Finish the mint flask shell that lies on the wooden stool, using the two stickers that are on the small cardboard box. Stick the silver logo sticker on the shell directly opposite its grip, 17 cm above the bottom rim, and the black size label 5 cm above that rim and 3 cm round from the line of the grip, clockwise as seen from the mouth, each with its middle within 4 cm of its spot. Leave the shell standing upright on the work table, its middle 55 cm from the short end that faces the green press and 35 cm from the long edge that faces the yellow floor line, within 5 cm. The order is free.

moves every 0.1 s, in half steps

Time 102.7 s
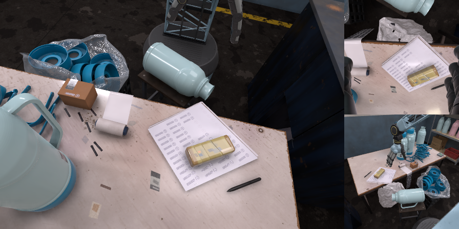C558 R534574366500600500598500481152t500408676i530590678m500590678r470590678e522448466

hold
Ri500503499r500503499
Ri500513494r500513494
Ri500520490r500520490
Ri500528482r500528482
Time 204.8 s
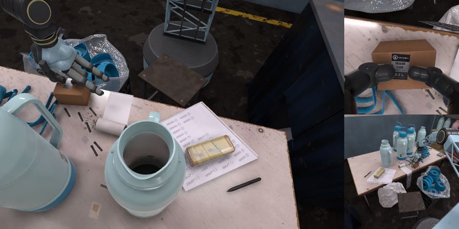C558 R426640356500600500600500492020t500477658i530625657m500521660r470620661e480510439

R498508499500482500500
R502510501r500503497
R500512500
R500510500r500503497
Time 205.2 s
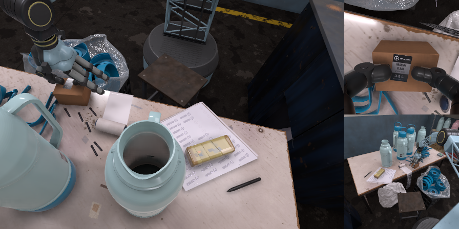C558 R426641356500600500600500498028t500473657i530625657m500525659r470618662e479511439

Rr500503497
R502508501r500503497
Rr500503497
Rt500501501m500500501r500508493
R502508501501500498500t500505501m500496501
hold
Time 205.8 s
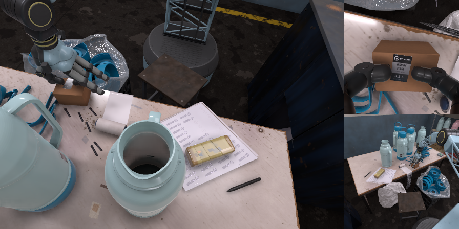C558 R426641356500600500600500498028t500473657i530625657m500524659r470618663e478511439

hold
Rt500498501m500496501
R504508501t500499500m500499500
Rt500501499i500498502m500497499r500501499
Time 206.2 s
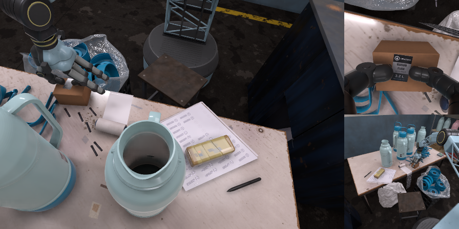C558 R426641356501600500600499498022t500475658i530625657m500521660r470622660e478511439

Ri500494505r500497502
Ri500492507m500497499r500495504
Rt500502500i500493506r500496503
Ri500493505r500499501
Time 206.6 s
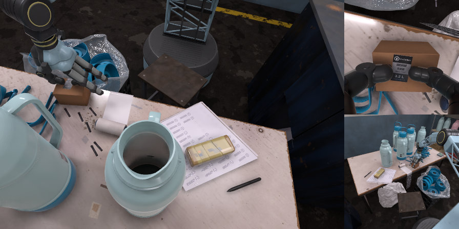C558 R426641356501600500600499498022t500475657i530618663m500520659r470614666e478512439

Ri500496503
hold
Ri500496503r500500499
hold
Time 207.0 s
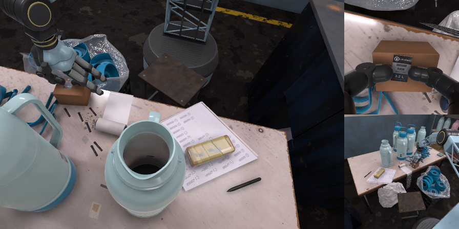C558 R426641356501600500600499498021t500475657i530614666m500520659r470614666e478512439

hold
Ri500499500r500494504
Rr500492505
Rt500502500
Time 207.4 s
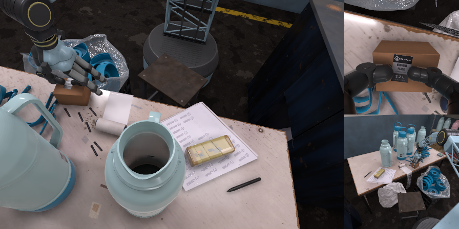C558 R426641356500600500600500498020t500476657i530610669m500519659r470611668e478512439

R502504501i500497502r500497502
R502500501i500497502m500499500r500501499
R502498501i500499501r500503498
R502496501i500501499r500503498
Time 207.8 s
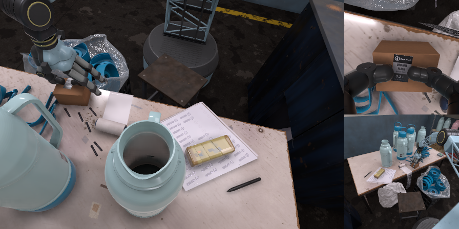C558 R426641356501600500600499498019t500476657i530608670m500519659r470607670e478511439

R502492501i500502498r500504498
R500490500i500503498
R500490500i500503498r500503498
R500490500i500503498
